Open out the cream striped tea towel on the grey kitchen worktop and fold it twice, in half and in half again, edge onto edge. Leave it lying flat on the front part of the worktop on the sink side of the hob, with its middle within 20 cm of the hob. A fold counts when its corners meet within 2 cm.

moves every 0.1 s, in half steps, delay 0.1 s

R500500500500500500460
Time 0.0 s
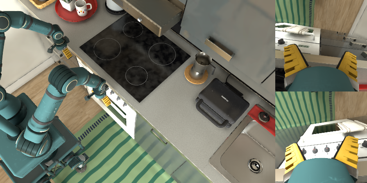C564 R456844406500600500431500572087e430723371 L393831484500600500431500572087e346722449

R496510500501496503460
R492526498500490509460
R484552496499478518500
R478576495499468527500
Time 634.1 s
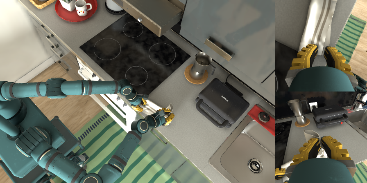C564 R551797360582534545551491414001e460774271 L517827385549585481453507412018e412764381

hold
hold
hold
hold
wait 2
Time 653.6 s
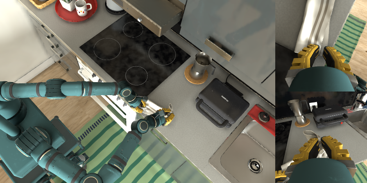C564 R551797360582534545551491414001e460774271 L516829383549585480453507412012e412764380

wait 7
L500504500
L500504500500500500495
hold
hold
L499504497
L497504496
hold
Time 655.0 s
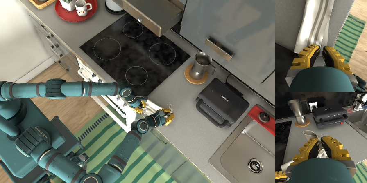C564 R551797360582534545551491414001e460774271 L516829383549585480453507412007e412764380

hold
L500504500500500500496
L500504500500500500497
hold
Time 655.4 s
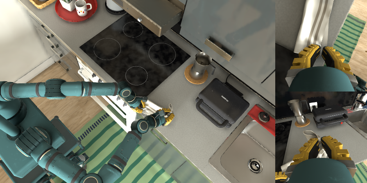C564 R551797360582534545551491414001e460774271 L515829382549585480453507412006e411763380

L501504498500500500509
hold
hold
hold
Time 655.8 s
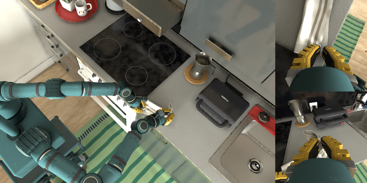C564 R551797360582534545551491414001e460774271 L515829382549585480453506412007e411763380

hold
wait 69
R507504495507502504500
R515506485517504507500
R526510473529506513500
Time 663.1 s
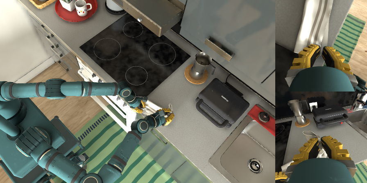C564 R551797360582534545550493414001e460774271 L515829382549585480453507412007e411763380

R534514466541506517500
R541516461548508521500
R541520458549508522500 L500502500
R542522456549510524500 L500500500
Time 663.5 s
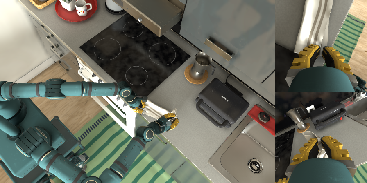C564 R558799354581532550546521413001e459781269 L515829382549585480453507412007e411763380

R539528457548512526500 L500498500
R536532463546512529500 L502494501
R533540463544512533500 L502490501500500500497
R531538464541512533500e507492508 L502488501
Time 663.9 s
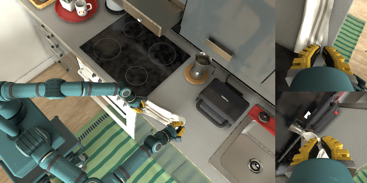C564 R566805345579529554531557424001e459786269 L515828382549585480453507412007e411763380

R531538464539512532500e508524511 L501490503
R526538469539512532500e506548510 L504492505496500498500
R515528481525508520500e502536505 L504496505495500497500
Re501514503 L503498504496500498506
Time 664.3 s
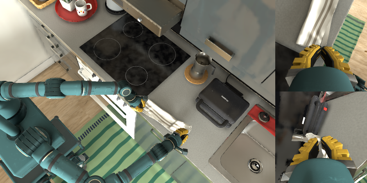C564 R572813338576532556509581442001e460789271 L516826383550584479453506412001e411762381

hold
hold
hold
hold
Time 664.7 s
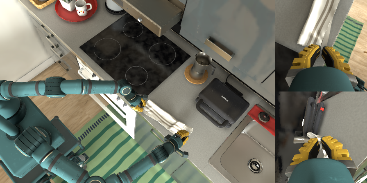C564 R572814337576532556506584445001e460791271 L516826383550584478453505412006e411762382

R500498500502500501500
hold
L500500500500500500508
hold
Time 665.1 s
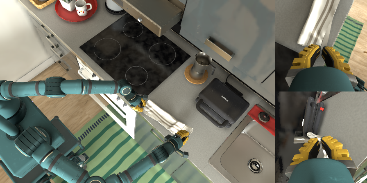C564 R573814337576532557505584446001e460792271 L516826383550584478453505412006e411762382

hold
hold
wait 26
R502506496504502505500 L502500501498500499500
R505514491509504509500 L504500505496500498500
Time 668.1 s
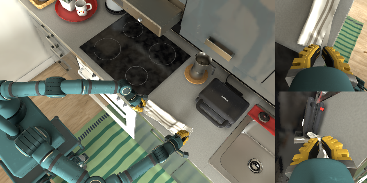C564 R573814337576532557505584446001e460792271 L516826383550584478453505412006e411761382

R509522487517506516500e502514505 L508498506493500496500
R510528485519508519500e502516508 L510498507492500494500
R512530482523510521500e506516510 L510496510490500493500
R511526483521508520500 L510498510492500494500
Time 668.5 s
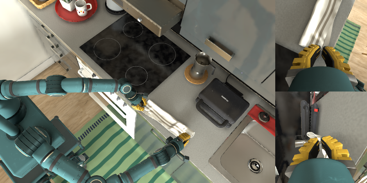C564 R574819334575534557493590456001e461794272 L518826384553581474453503412006e412762384

R508526486517506518500 L509504509493500496500
R507516490512504511500 L508508506495500497500
R503508495506504506500 L504508505
R501502498 L504508502
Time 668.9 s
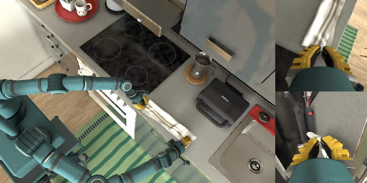C564 R576823332573536558481593467001e461798274 L519826386555578470453500412006e412764388

L502506501
hold
hold
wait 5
L500502500
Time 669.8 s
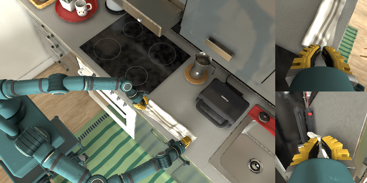C564 R576823331574536557480592467001e461798274 L520827386555578470453500412006e413766388

L500506500
L500506500
L500506500
L500504500
L500506500
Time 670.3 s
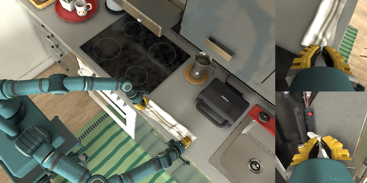C564 R576823331574536557480592467001e461798274 L520828386555578470453500412006e413766388

L500506500
L500506500
L500500500
hold
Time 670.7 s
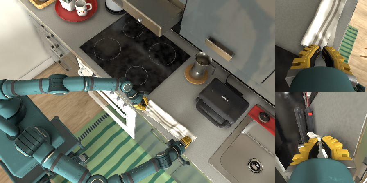C564 R576823331574536557480592467001e461798274 L520829386556578470453500412006e413767388

hold
hold
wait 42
L500496500
L500490500
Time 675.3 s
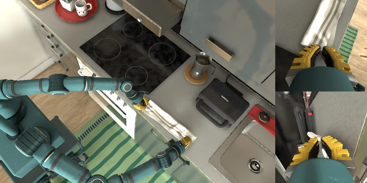C564 R576823331574536557480592467001e461798274 L520829386555578470453500412006e413767388

L503484499
L504482497500494500500
L506488497499490497500
hold
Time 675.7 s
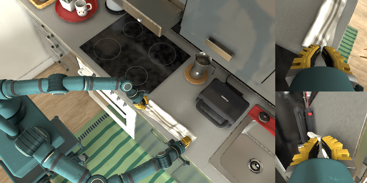C564 R576823331574536557480592467001e461798274 L520826386556578472455500411006e412765388

hold
hold
hold
L503502499
hold
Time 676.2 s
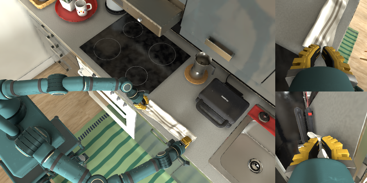C564 R576823331574536557480592467001e461798274 L521825386558577473457500410006e412765387

L504504497
L504502497
L504504497
L505502498
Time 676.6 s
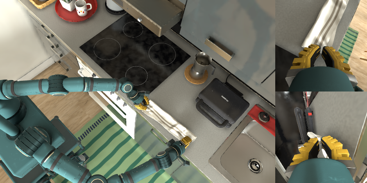C564 R576823331574536557480592467001e461798274 L521826385557577473457500410006e413766387

L505502498
L504502497
L504504497
L504504497
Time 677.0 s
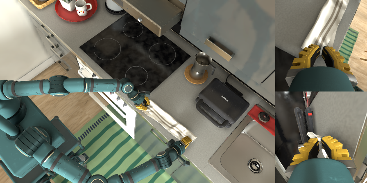C564 R576823331574536557480592467001e461798274 L522827385558577473457500410006e413768387

L503504499
L504502497
L505502498
L505504498
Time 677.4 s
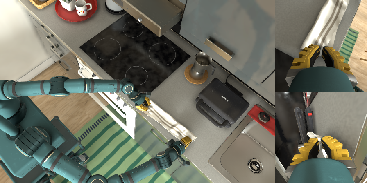C564 R576823331574536557480592467001e461798274 L523827384558577473457500410006e413770387

L504504497
L504502497
L504502497
L504504497
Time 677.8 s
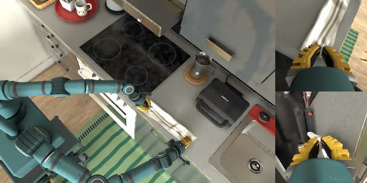C564 R576823331574536557480592467001e461798274 L524828384558577473457500410006e414773388

L504504497
L504502497
L504502497
L505504498
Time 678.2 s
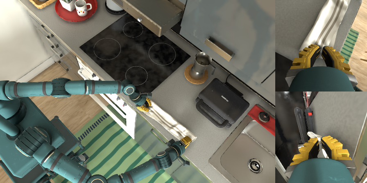C564 R576823331574536557480592467001e461798274 L525828384558577473457500410006e414776388

L505504498
L504506497
L497502501
hold
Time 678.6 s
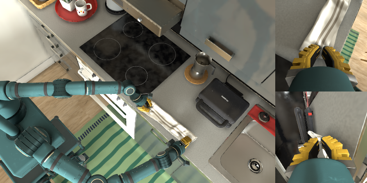C564 R576823331574536557480592467001e461798274 L526829383558577473457501410006e414779389

hold
hold
hold
hold
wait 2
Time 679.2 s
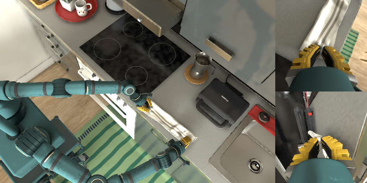C564 R576823331574536557480592467001e461798274 L525828383558577473457500410006e414777388

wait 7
R498500499e497490496 L496504495
R496500498e497486494 L491504491
R496500495e497490494 L487504486
R496504495e497496494 L485504485
R495500497 L483504484
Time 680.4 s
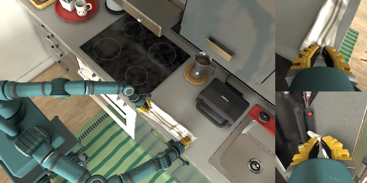C564 R576823331574536557480592467001e461797273 L524829382558577473457501410006e414773386

R495500497 L483504482
R495500497 L483504482
R495504497 L484504483
R493502496 L483504484
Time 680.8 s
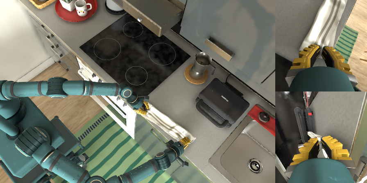C564 R574823330574536557480592467001e460796272 L521829379558577473457501410006e412765383

R494502494 L483504484
R494500494 L483502482
R495502497 L484504483
R496500498 L487504486
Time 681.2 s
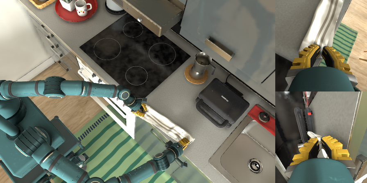C564 R573824329574536557480592467001e459795270 L517829375558577473457501410007e411760381

R496500498 L490504490
L495504493
hold
hold
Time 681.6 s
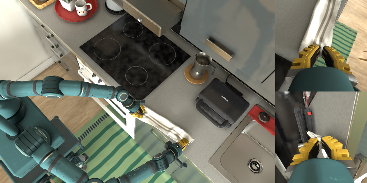C564 R572824329574536557480592467001e459795269 L515829373558577473457501410007e410757380

hold
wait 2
L500500500500500500500
hold
hold
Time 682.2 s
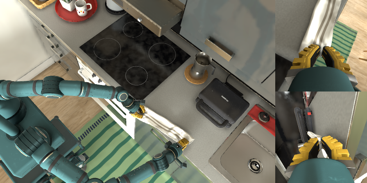C564 R572824329574536557480592467001e459795269 L515828373558577473457501410006e410757379

hold
hold
hold
hold
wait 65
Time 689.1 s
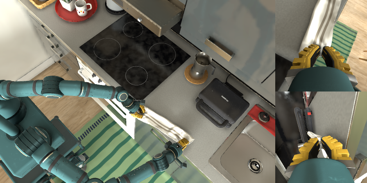C564 R572824329574536557480592467001e459795269 L515828373558577473457501410006e410757379

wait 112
L500502500
hold
L499504497
L497504496
L494502494
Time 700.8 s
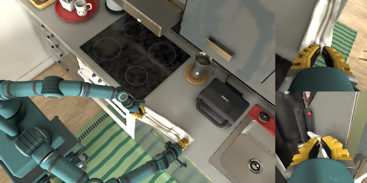C564 R572824329574536557480592467001e459795269 L515829373558577473457501410006e410757379

L494502494
hold
hold
hold
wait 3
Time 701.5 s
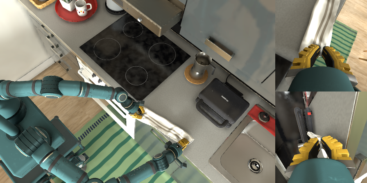C564 R572824329574536557480592467001e459795269 L514829372558577473457501410006e410756379

L500504500e500504491
Le500508479
Le499510472
Le498514470
Le499516468
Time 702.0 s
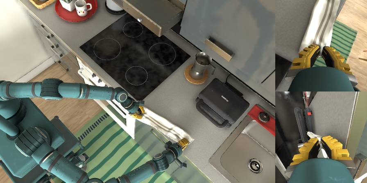C564 R572824329574536557480592467001e459795269 L514829372558577473457501410006e410757376

L500502500500500500514e498518465
L500498500e500512475
L500492500
L498484499504500497500
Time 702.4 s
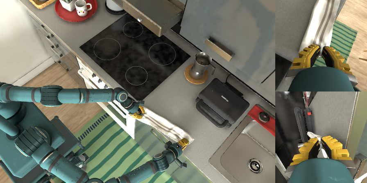C564 R572824329574536557480592467001e459795269 L514828372558577473457501410012e409760369

L495476497512502495500
L490474493524504490500
L487478491535504485500
L482486491542504482500
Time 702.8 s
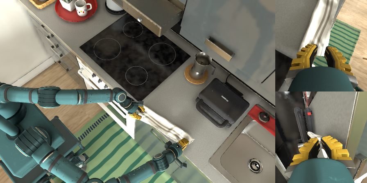C564 R572824329574536557480592467001e459795269 L513824372560577479456510411022e407755365

L481488490547504480500
L479492489550506479500e468482437
L480492487550506479500
L484494491542504482500
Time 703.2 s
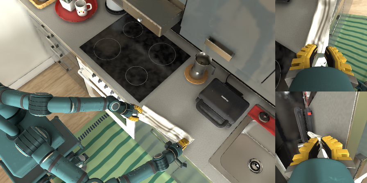C564 R572824329574536557480592467001e459795269 L509822370570571500456543421022e401750354

L488502498532502488500e497466535
L488508501525502491500e514456585
L490500497521502491500e514464587
L492496494522504489500e505484541
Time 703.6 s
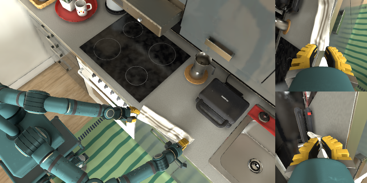C564 R572824329574536557480592467001e459795269 L507822368577562515460565436022e400743358

L490500490533504486500e499502493
L485508490543506483500e497516467
L482512491547506480500e496526452
L483512493548506478500
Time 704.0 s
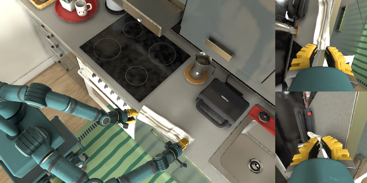C564 R572824329574536557480592467001e459795269 L504822367583550525465582454022e400742361

L485514490545506479500
L488514493540504481500
L491520495531504485500
L496522500519502490500
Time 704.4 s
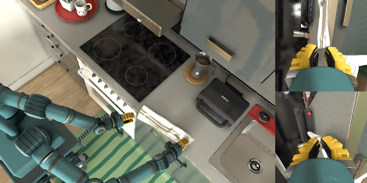C564 R572824329574536557480592467001e459795269 L501825365590528533477596484022e399750351

L499522502
L503516504
L503508504
hold
